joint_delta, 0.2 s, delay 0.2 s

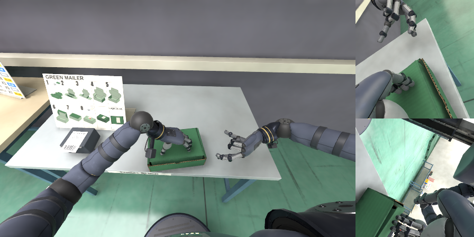R joints 14 84 -43 109 -26 61 -11, 382 -251 146, 57 75 -34, -81 57 -11, 96, tips 15 -12 123, 24 106 124, 6 107 125, -10 40 66, -22 39 59. L joints 40 17 -53 108 60 -81 -23, 407 -54 103, 0 0 -100, -1 100 0, 96, tips 15 12 123, 21 -105 124, 5 -106 125, -12 -107 122, -28 -104 102. Torso joints 696. Base. Head -10 48. Camera 127 -14 626, 66 -12 -74, -17 -98 0

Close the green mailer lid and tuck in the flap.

R500499500499500501501500t500500500i500500500m500499500r500500500l500500500 L498500497497497503498500t500499500i500499501m499500501l500500501 B500500500 E500500
